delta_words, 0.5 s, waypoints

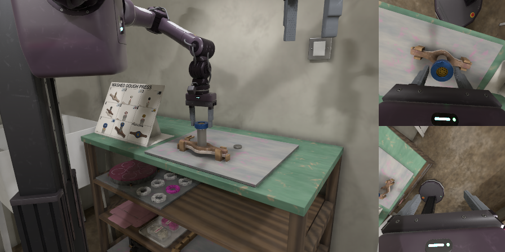R 203 -24 475, 0 100 0, 13 0 -99, 110. L 37 272 982, 0 100 0, -87 0 49, 64. Camera 1253, -1 27 96, 100 4 0

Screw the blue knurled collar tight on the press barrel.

R right 0 L left 1 away 1 ccw 29
